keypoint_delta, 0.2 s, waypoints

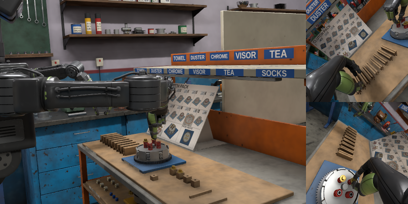R -11 288 1170, 0 100 -1, -23 1 97, 0, tips 15 35 123, 17 54 125, 6 44 67, -10 41 59, -21 41 53. L -242 227 1397, -1 100 -2, -97 -2 -26, 21, tips 15 -29 125, 24 -65 126, 6 -64 125, -10 -41 66, -21 -39 59. Base. Camera 398, -1 14 99, 100 5 0

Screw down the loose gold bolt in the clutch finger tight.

R500501498495500501507500502t502515495i502484493m500500497r500501498l500500499 L500500500t500500500i500501500m500500500r500500500l500500500 B500500500
